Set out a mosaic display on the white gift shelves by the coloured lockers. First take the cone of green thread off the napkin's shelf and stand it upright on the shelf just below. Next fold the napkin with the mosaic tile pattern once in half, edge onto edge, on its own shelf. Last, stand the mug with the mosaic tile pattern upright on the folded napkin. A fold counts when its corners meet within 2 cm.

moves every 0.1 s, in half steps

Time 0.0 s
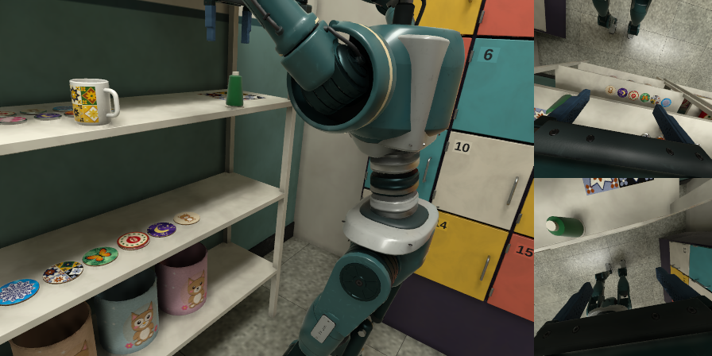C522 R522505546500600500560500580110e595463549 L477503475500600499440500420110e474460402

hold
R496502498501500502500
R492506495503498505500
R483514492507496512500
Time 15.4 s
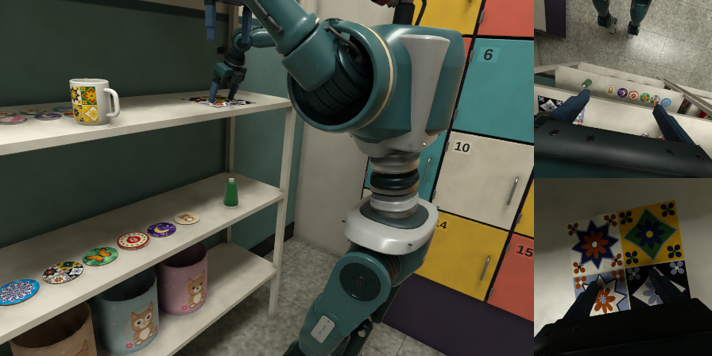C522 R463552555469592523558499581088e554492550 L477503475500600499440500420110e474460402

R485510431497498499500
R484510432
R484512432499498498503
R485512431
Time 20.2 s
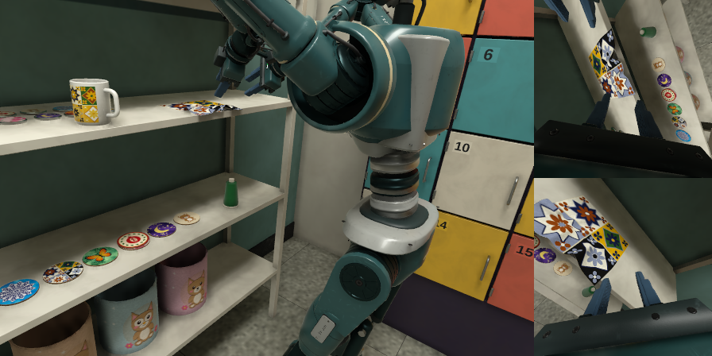C522 R487536533434552554496426567044e571468546 L469532487458567561503568427044e469467388

R516516495530476503500e500524519 L489530509526474505500
R510520494530476503500e497546533 L489528509528474506500
R508526495530476503500e494558536 L489528509528474506500
R506528491530476503500e494564536 L489530509529474505500
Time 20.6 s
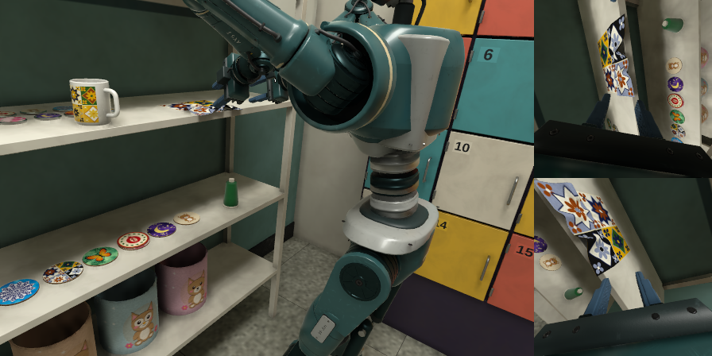C522 R490541532422538550486411544044e571476552 L467539489442551564514583446044e463474397

R504530488529476501500e497566533 L489530509529474505500
R502532487529476501500e496570528 L491530508528474504500
R502532487527478502500e500564526 L491528508526474505500
R500528488525482503500e499552522 L490528506526474505500
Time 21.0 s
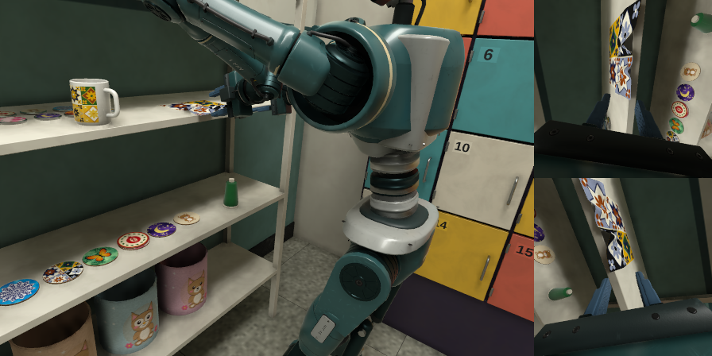C522 R490547529414527543481404522044e570490559 L465545491429536560519593468044e460484411

R500520493518486503500e500538512 L492528505525476506500
R500512496510492501500e503524508 L492524505522480505500
R501506497504496500500e503512505 L495516503517484504500
L496510500510490501500
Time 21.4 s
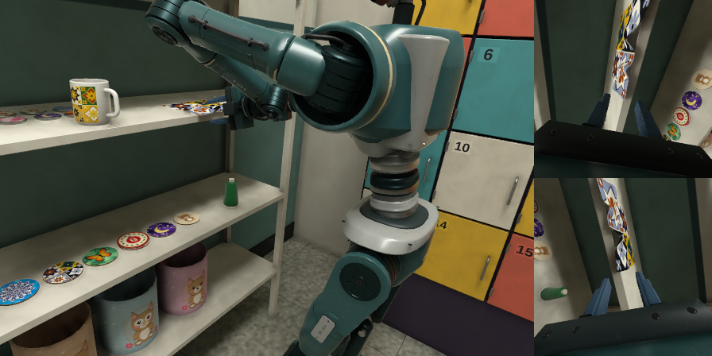C522 R490550528412524540480403514044e571496560 L463549492420525554520597485044e459493422

hold
L499502498
hold
hold
R487504498500504500490e490516499 L490504506500500500490e503494505
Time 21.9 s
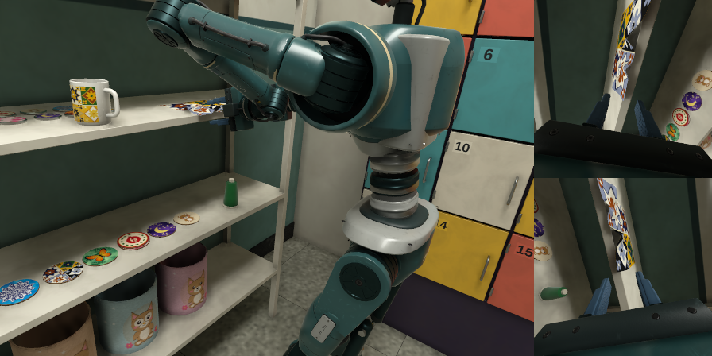C522 R490550528412524540481403514044e571496561 L463550492420525554520597485044e459494423

R475508497502506499500e477532498 L479508511e508488505
R467512500502506499500e471528492 L472510512e508486505
R466510502500506500500 L472510512e508486505
R470508505500504500500 L476508515500500500500e506490506
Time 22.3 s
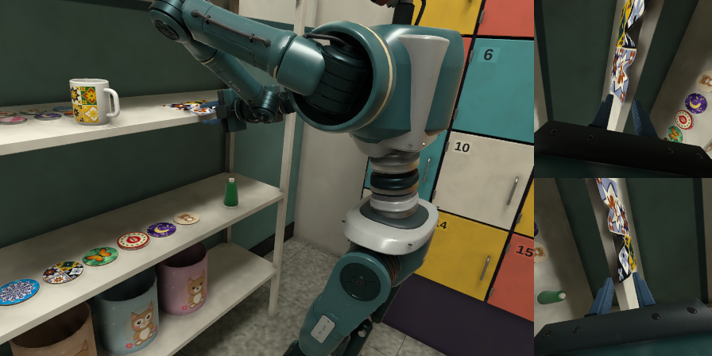C522 R483552528414524545481403515034e565501559 L458552495419524554520597486034e460491424

R476506508 L481506512e507494507
R487504506 L490504506e502496503
R497500502
R500500500
